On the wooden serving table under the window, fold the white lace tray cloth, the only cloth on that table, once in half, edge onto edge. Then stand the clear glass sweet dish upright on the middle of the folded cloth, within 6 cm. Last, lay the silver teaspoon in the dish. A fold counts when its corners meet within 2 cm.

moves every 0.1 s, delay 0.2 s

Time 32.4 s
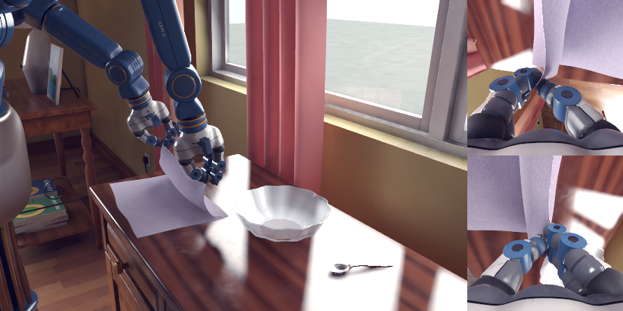C521 R483596476518598511583479551000t500496614i516506619m483509619e445470450 L449595531528594517420533451000t500499612i517487616m485467616e364503513

R497506480
hold
hold
hold
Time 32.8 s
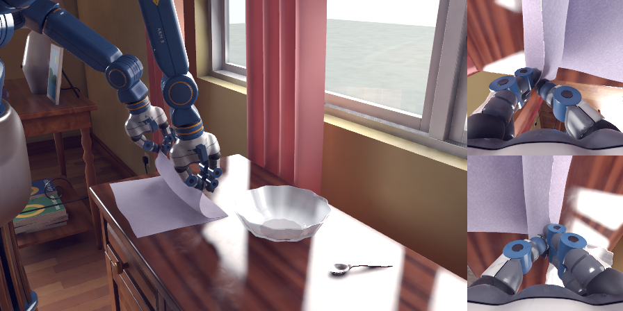C521 R482597475517598510584480551000t500496614i516506619m483509619e446471450 L448597530527595516419531450000t500499612i517487616m485467616e365504513

hold
L497499496
R498502484
hold
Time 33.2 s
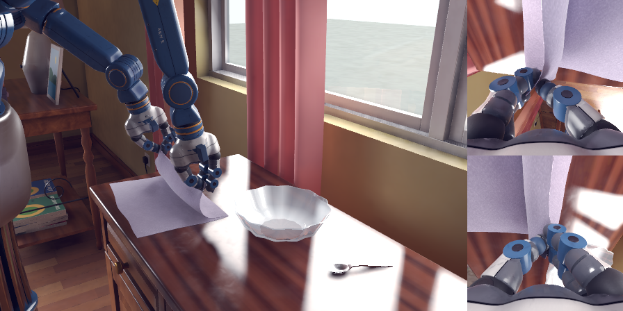C521 R482597475517598510584480551000t500496614i516506619m483509619e446471450 L448597530527595516419531450000t500499612i517487616m485467616e365504513

hold
hold
hold
hold
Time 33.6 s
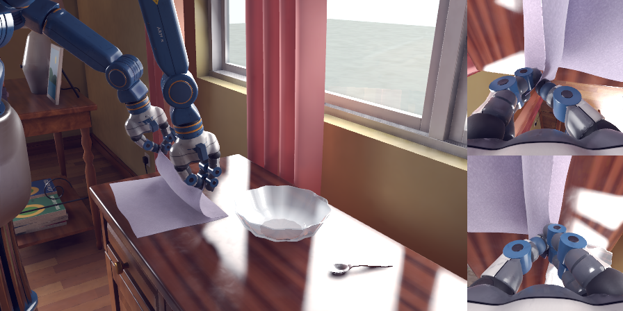C521 R482597475517598510584480551000t500496614i516506619m483509619e446470450 L448597530527595516419531450000t500499612i517487616m485467616e365504513

hold
hold
R492505477499505501500 L492501493500502501500
R485507471499506500500 L487503490500503501500
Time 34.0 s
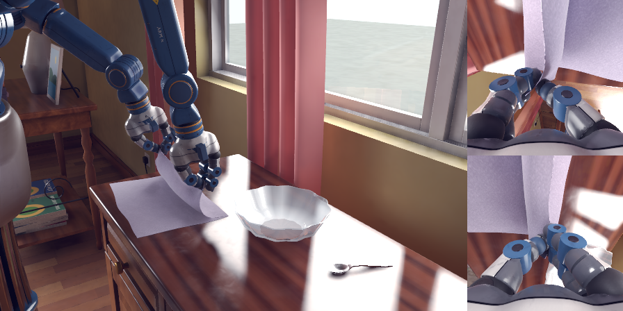C521 R482597475517598510584480551000t500496614i516506619m483509619e446470450 L448597530527595516419531450000t500499612i517487616m485467616e365504513

R478508465500507500500 L481504487499503502500e492515520
R471509461500508500500 L477506484499504503500e489514523
R468510461499508500500 L476508483499505503500e491514521
R469511462499507500500 L477510484499504503500
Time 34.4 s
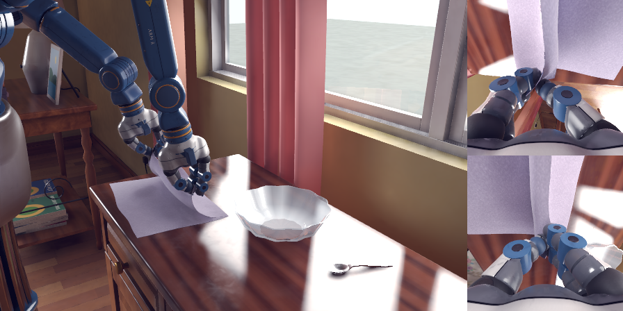C521 R474599470519598511586478547000t500496614i516506619m483509619e445470448 L441599526524596513416527454000t500499612i517487616m485467616e363501516

R471514467 L478513485499503503500
R472518472 L479516486499503503500
R478519479 L483517488499502502500
R484519485500502501500 L487515492
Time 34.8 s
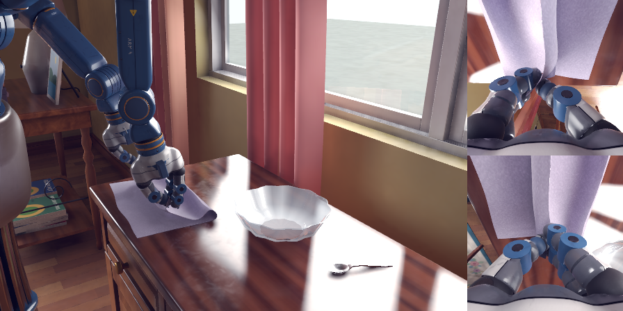C521 R461604464520597510587478543000t500496614i516506619m483509619e447474445 L433605521520597510412523458000t500499612i517487616m485467616e362499517

R490515490500501501500 L490511494500500501500
R493511493500500501500 L493508494
R496506496
L497501497
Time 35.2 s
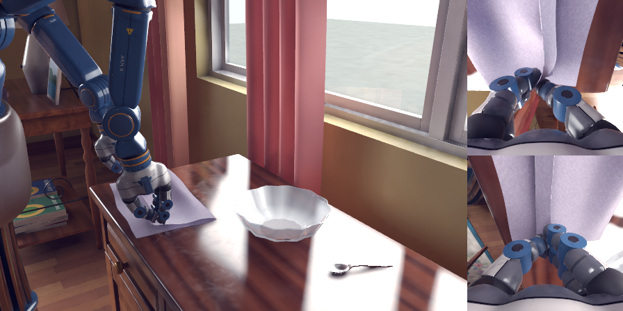C521 R456610461519598510588479542000t500496614i516506619m483509619e449480444 L429610519519598509412521458000t500499612i517487616m485467616e363501516

hold
hold
hold
hold
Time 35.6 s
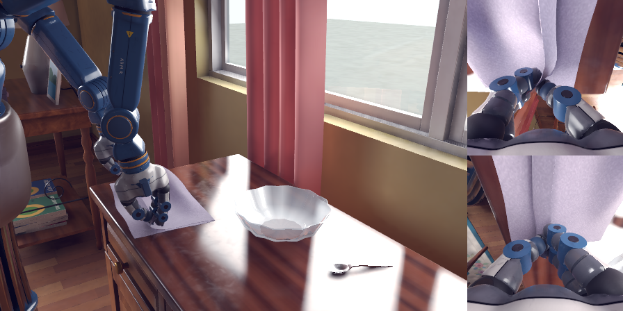C521 R456610461519598510588479542000t500496614i516506619m483509619e450480444 L429610519519598509412521458000t500499612i517487616m485467616e363501516

R500503496
R500503495
hold
hold
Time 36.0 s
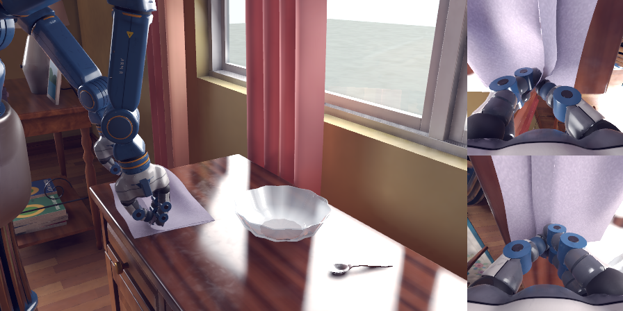C521 R456610461519598510588479542000t500496614i516506619m483509619e450480443 L429610519519598509412521458000t500499612i517487616m485467616e363501516

R499502496
hold
L498498497500499500500
L499494497499495499500
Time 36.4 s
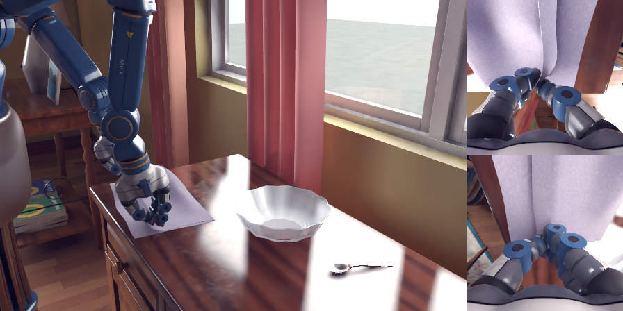C521 R456610461519598510588479542000t500496614i516506619m483509619e450480443 L429610519519598509412521458000t500499612i517487616m485467616e363501516

L500490498499491499500
L501486498498487499500
L501486498497485499500
L501490499497484498500
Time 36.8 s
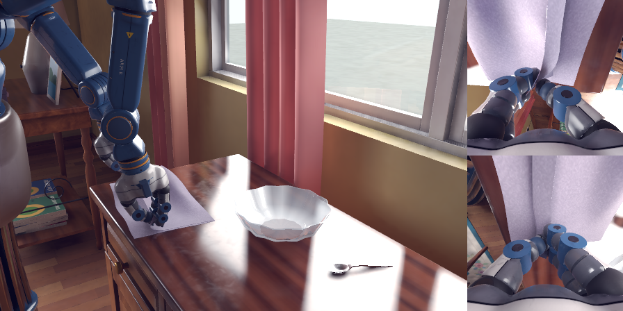C521 R456610461519598510588479542000t500496614i516506619m483509619e450480443 L429606519519598509418521446000t500499612i517487616m485467616e362498516

L502494500498484498500
L503498500498484499500
L503503500497485499500
L501509499497485498500
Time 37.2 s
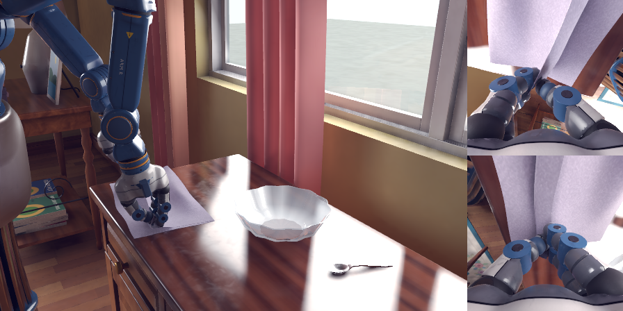C521 R456610461519598510588479542000t500496614i517506619m483509619e450480443 L431603520519598509434519427000t500499612i518487616m485467616e362496515

L500512499498487498500
L499513497499491499500
L498512496500495499500
L498509496500497499500
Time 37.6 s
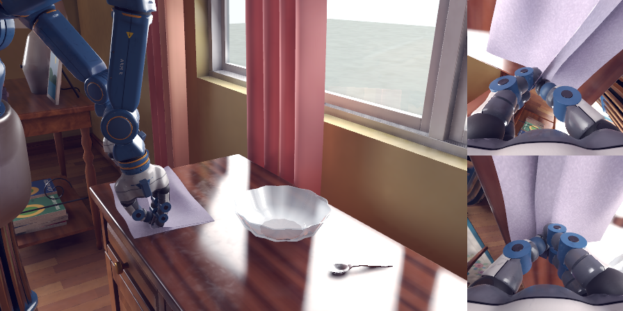C521 R456610461519598510588479542000t500496614i517506619m483509619e450480443 L432608521519598509450517415000t500499612i518488616m485467616e364500513

L497506497
L497503497
hold
hold
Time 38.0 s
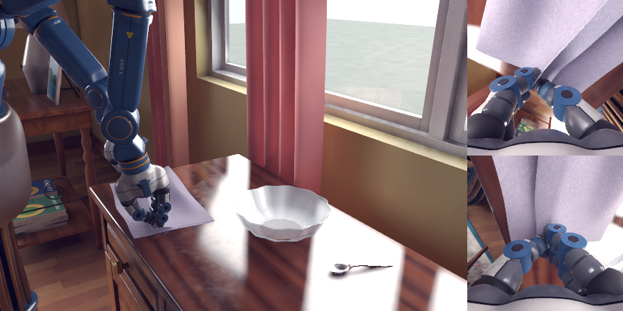C521 R456610461519598510588479542000t500496614i517506619m483509619e450480443 L432610521519598509452517414000t500498612i518488616m485467616e364502513

R497503495499500501500t500502498i499498499m502497498 L498499496500500501500t500501500i498501499
R495504494498500502500t500492501i499508501m502508501 L498499495500500502500t500513504i498494501m500502501
R494503494499500503500t500479503i499518500m502517501 L497499495500502502500t500527506i498488502m500504502
R495502493499500503500t500478502i499521499m502517500 L496500495501506502500t500529504i497484502m500505502
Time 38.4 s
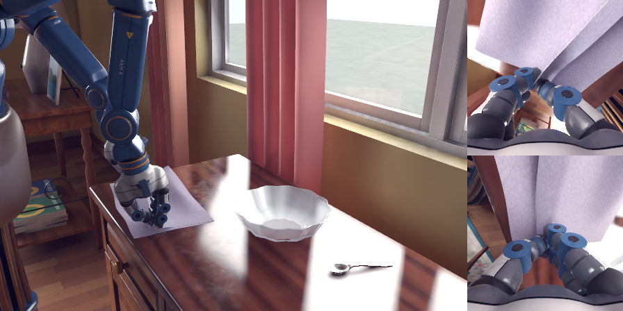C521 R455611460518598508588480542000t500495614i517507619m483510619e450481444 L432610521517598509452516414001t500500613i518487616m485467616e364502513

R495502492m501515499 L495500495501510502500t500522501m500504501
R495502493499500502500t500488500m500510498 L494500495502512502500t500513499
R494502492499501503500 L494499497502514503500
R495502493499501502500m500503499 L495499497502516503500e490524524
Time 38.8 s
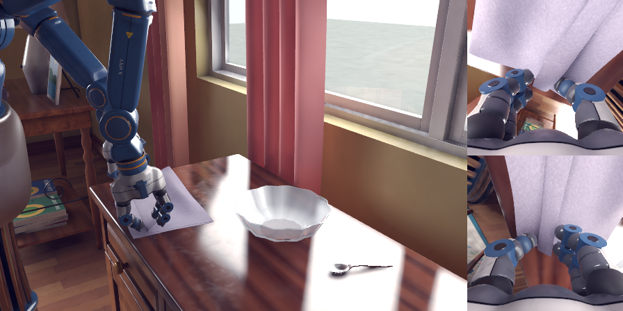C521 R453611459515599507589483543028t500474616i515525618m485525618e450480444 L431610520515599508441515421032t500527617i515473617m485471618e364502514

R495502492499500502500 L495500498502516502500
R495502492499500502500 L494500498502516502500
R495501492499501502500i500501499 L494500498501515503500
R495501493499501502500 L495499498501513503500
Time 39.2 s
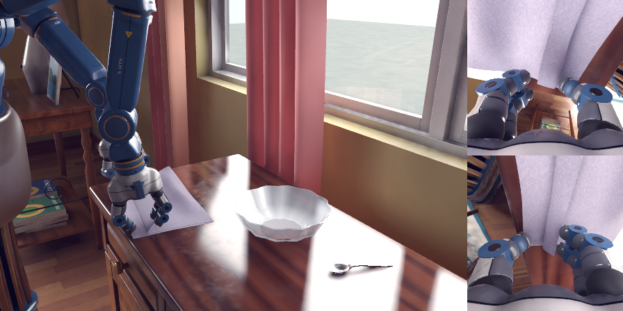C521 R452611458513599506589486543035t500470616i515528618m485528617e450480444 L429610520513599507423514438036t500530616i515471618m485471618e363503517

R496502493 L496500498501508501500
hold
hold
hold
